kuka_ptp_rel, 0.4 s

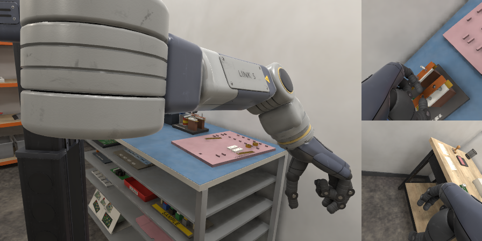R joints 65 97 -94 113 64 -60 58, 493 -239 175, 1 0 -100, 100 0 1, 49, tips 15 14 125, 24 79 126, 6 78 125, -10 40 66, -21 40 60. L joints 87 57 -22 56 36 -82 -32, 285 749 107, -9 -3 -100, -82 -56 9, 3, tips 17 -33 107, 18 -59 108, 6 -45 63, -10 -43 56, -22 -41 51. Torso joints 620. Base. Camera 251 -658 428, -2 97 -25, 100 3 4

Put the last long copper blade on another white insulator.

R: GRIP(49.2)
L: PTP_REL {A1 0.02, A2 -0.42, A3 -0.01, A4 -0.10, A5 -0.09, A6 0.44, A7 -0.23}
L: GRIP(0.0)
